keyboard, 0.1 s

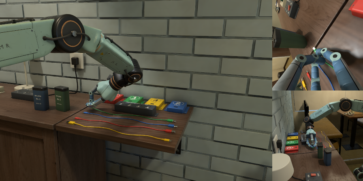R -196 328 979, -72 64 26, 61 77 -22, 4, tips 0 12 127, 7 -1 146, -10 -4 146. Base. Camera 1159, 0 26 97, 100 -1 0

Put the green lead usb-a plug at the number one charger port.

> r2 x4 thumb 0 0 1 index 0 1 0 middle 1 2 0
